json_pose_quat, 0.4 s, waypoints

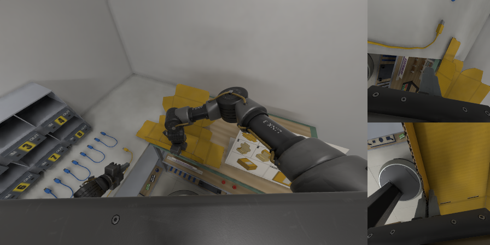R 408 14 63, -2 -6 -100, 92 -40 1, 3. L 326 303 82, 71 -25 -66, 65 -15 75, 0. Base. Head -1 54. Camera 122 -1 756, 58 -1 -81, -2 -100 0
{"right": {"position": [0.408, 0.014, 0.063], "rotation": [0.021, 0.837, 0.547, -0.026], "gripper": 0.003}, "left": {"position": [0.326, 0.303, 0.082], "rotation": [0.343, 0.725, 0.553, 0.225], "gripper": 0.000}, "base": [0.000, 0.000, 0.000], "head": [-0.020, 0.951]}

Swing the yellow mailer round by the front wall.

{"right": {"position": [0.406, 0.015, 0.061], "rotation": [0.017, 0.838, 0.544, -0.024], "gripper": 0.000}, "left": {"position": [0.326, 0.303, 0.081]}, "base": [0.000, 0.000, -0.001]}
